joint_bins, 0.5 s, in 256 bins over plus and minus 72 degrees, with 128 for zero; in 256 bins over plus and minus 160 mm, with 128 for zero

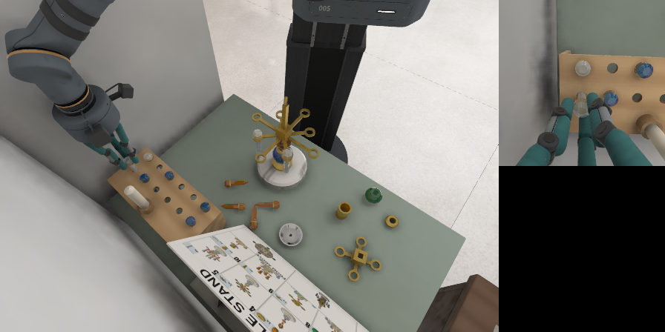R joints 17 35 71 52 -18 67 -86, 517 -441 146, 0 0 -100, -26 96 0, 21. Torso joints 880. Base. Camera 792 -32 706, -48 -17 -86, -21 97 -7

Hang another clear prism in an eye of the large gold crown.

129 127 119 131 126 135 126 33 128 128 128 128
